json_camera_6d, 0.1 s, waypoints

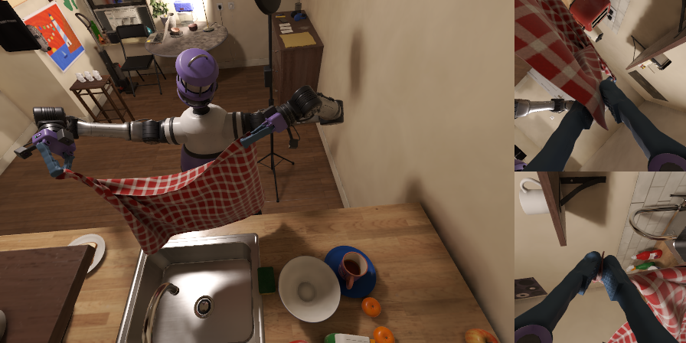R -516 2 607, 48 77 -41, 22 35 91, 1. L -34 -86 671, -84 54 3, 16 29 -94, 2. Camera 1004, -6 -63 -78
{"right": {"position": [-0.516, 0.002, 0.607], "rotation": [-0.846, 0.533, 0.003, 0.224, 0.349, 0.910], "gripper": 0.001}, "left": {"position": [-0.034, -0.086, 0.671], "rotation": [0.522, 0.787, 0.330, 0.158, 0.291, -0.944], "gripper": 0.002}}

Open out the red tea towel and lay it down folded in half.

{"right": {"position": [-0.517, 0.011, 0.618], "rotation": [-0.491, 0.764, 0.419, 0.598, -0.054, 0.800], "gripper": 0.000}, "left": {"position": [-0.034, -0.086, 0.671], "rotation": [0.523, 0.785, 0.331, 0.158, 0.292, -0.943], "gripper": 0.000}}
